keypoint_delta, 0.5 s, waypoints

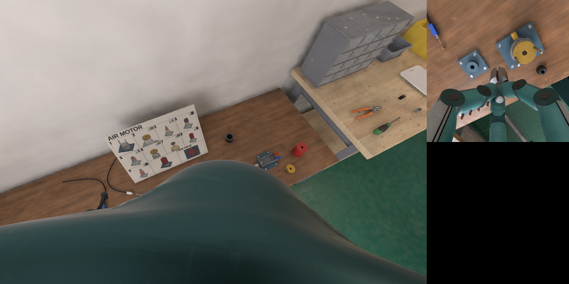R -397 775 17, 0 100 -2, 80 -1 -60, 4, tips 0 -8 152, 10 6 152, -9 5 152. Base. Camera 948, 0 90 44, 100 0 0

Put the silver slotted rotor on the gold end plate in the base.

R552506514506500496499500501t500516491i481489488m520487486 B501500500
